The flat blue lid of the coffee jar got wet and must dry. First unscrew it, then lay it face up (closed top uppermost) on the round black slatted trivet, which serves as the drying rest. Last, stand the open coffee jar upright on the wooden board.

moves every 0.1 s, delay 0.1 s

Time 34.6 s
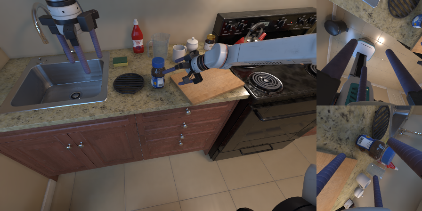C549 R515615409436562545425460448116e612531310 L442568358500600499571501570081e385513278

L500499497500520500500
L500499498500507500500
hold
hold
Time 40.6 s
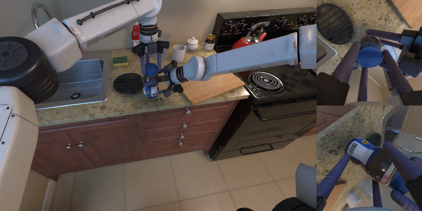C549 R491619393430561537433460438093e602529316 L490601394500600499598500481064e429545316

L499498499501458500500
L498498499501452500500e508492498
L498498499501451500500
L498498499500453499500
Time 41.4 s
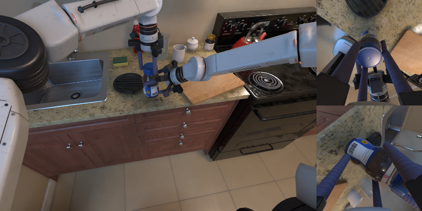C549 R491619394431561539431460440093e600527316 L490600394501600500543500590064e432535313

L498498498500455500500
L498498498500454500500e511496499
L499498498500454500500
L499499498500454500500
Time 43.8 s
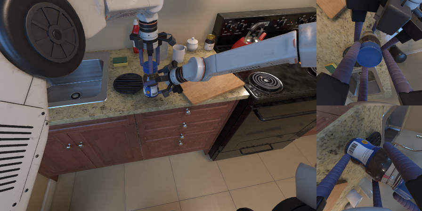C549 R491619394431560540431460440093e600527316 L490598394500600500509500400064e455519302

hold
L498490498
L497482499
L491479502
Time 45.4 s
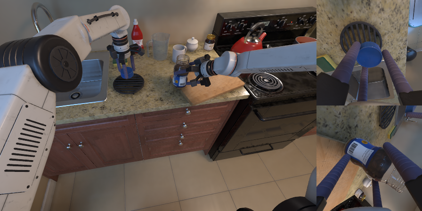C549 R531619412443560556418460460093e616531306 L458621413500600501509501400064e442541315

R546495520501509500500 L492539502
R543496518501508500500 L496532500
R539496517501507500500 L498523498
R530496512501506500500 L499515497
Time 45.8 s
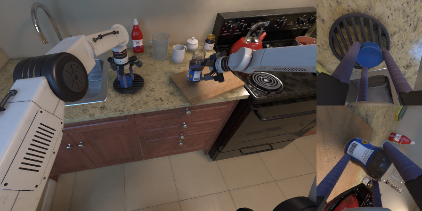C549 R551618421450560563413460470093e620533302 L455637415500600501509501400064e441551318

R520497507501504500500 L499509497
R509496503 L499503497
hold
hold
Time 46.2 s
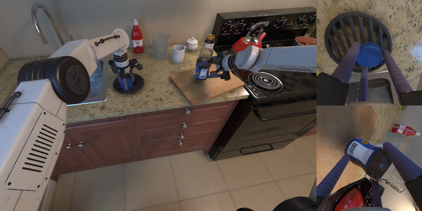C549 R559618425453560565412460474093e622535301 L455640416500600502509502400064e441553319

hold
hold
hold
hold
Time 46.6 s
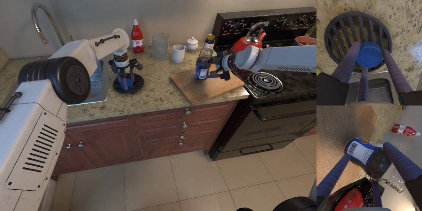C549 R559618425454560565412460474093e622535301 L455640416500600501509501400064e441554319

R498496499
hold
R498497498
hold
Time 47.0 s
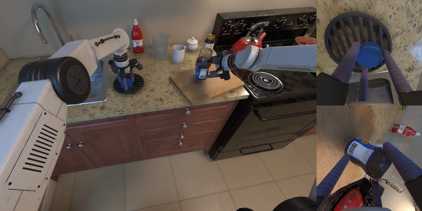C549 R559618425454560565412460474093e622535301 L455640416500600501509501400064e441554319

hold
L499499497500500500500
hold
hold
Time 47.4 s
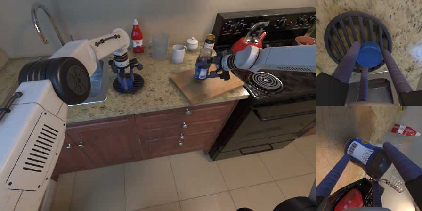C549 R559618425454560565412460474093e622535301 L455640415500600501509501400064e441554319

hold
R499500498 L499499497501500500522
R499504498
R500506498
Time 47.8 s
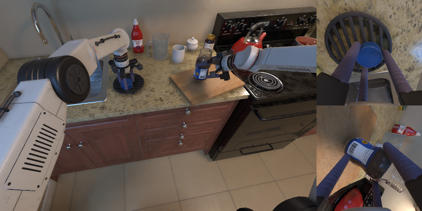C549 R559619425454560565412460474093e622535301 L455640415500600502509502400066e441553319

R500506498
R499505498
R498502498 L499497497
R499501498 L499491497
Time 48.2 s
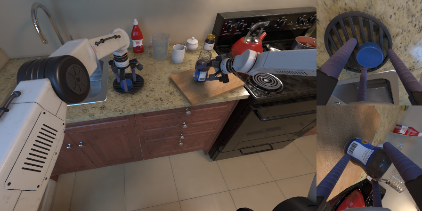C549 R559623425454560565412460474093e622538302 L455640415500600502509502400086e441553318

R499500498 L499484496
L499471493
L499461490500500499500
L498456486
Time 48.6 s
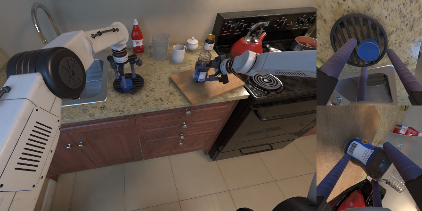C549 R559623425453560565412460474093e623539302 L455634415500600502509502400086e441547317

R499500498 L498459483
L498468485
L498478488
R499500498 L498489493
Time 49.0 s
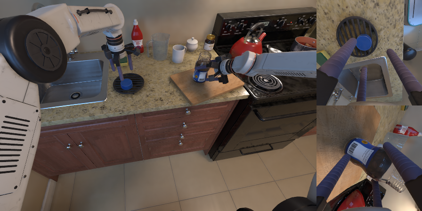C549 R559623425453559566412460474093e623539303 L454615409500600502509502400086e439532312

hold
hold
hold
R499497498501500500500
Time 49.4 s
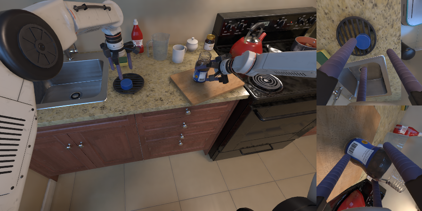C549 R559623425453560565412460474093e623539303 L454614408500600502509502400086e439529310

hold
hold
R499497498500500500500
hold
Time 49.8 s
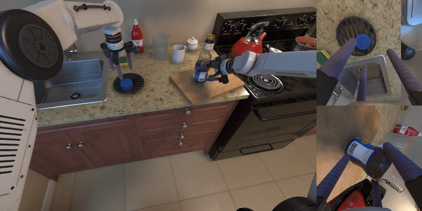C549 R559623425453560565412460474093e623539302 L454614408500600502509502400086e439529310

hold
hold
hold
R499497498501500500523
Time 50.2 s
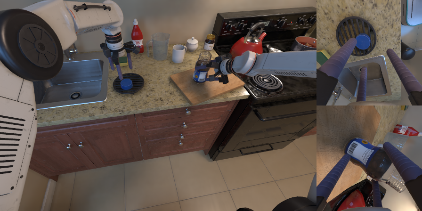C549 R559623425453560565412460474093e623538302 L454614408500600502509502400086e439529310

R499498498
R499498498500500500500
hold
hold
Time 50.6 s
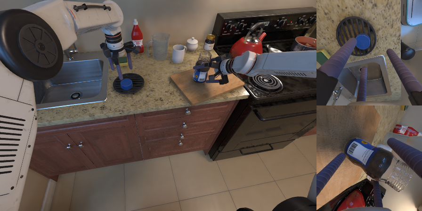C549 R559623425453559566412460474116e623538303 L454614408500600502509502400086e439529310

R502497496
R505493491500500499500
R509486484
R512477479
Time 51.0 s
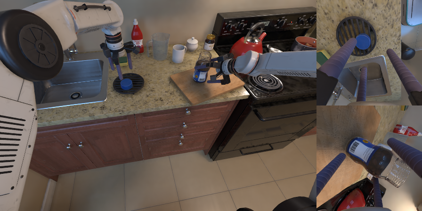C549 R560622423454560566412460474116e624537300 L454614408500600502509502400086e439529310

R512469479499500500500
R511464481
R509462484
R507461488
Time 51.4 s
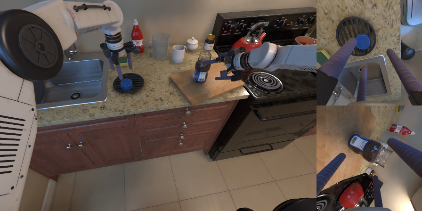C549 R566608414454560565412460474116e627530289 L454614408500600502509502400086e439529311

R504464491
R502472494
R502483496
R501491498
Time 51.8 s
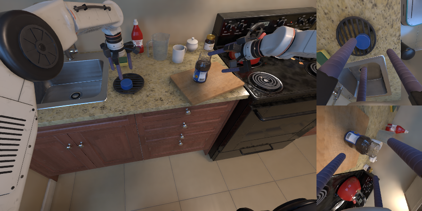C549 R568594412454560565412460475116e628524282 L454614408500600502509502400086e439530311

hold
hold
R498499498
hold
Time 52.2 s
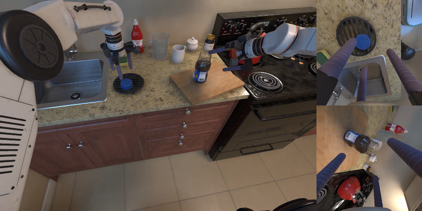C549 R569593411454560565412460475116e627523281 L454614408500600502509502400086e439529311

hold
hold
hold
hold
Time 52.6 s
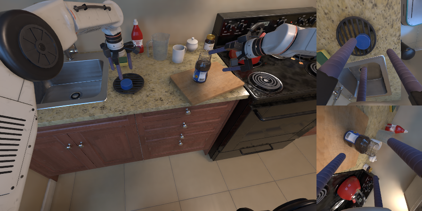C549 R568593411454560565412460475116e627523281 L454614408500600502509502400086e439529311

hold
hold
hold
hold
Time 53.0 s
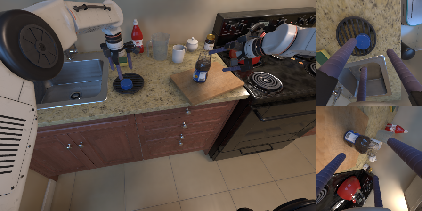C549 R568593411454560565412460475116e627523281 L454614408500600502509502400086e439529311

hold
hold
hold
